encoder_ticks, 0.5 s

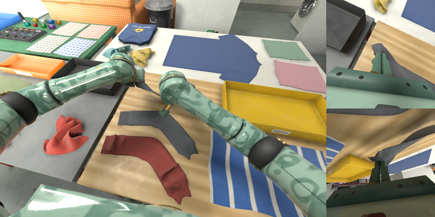R joints 54 1 -63 92 64 -147 -36, 518 -30 980, 55 -30 -78, 48 88 1, 4. L joints 62 40 -66 99 56 -91 92, 602 227 979, 64 10 -76, 15 -99 0, 3. Torso joints 375. Base. Head 10 52. Camera 127 13 1405, 61 11 -79, 17 -99 0
2661,2065,1335,3097,2773,374,1642,4,2753,2499,1298,3178,2689,1012,3092,3,375,0,0,2048,2161,2639

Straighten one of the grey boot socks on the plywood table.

2459,1977,1456,3211,2632,213,1597,7,2707,2565,1299,3329,2699,937,3185,0,376,0,0,2048,2161,2639
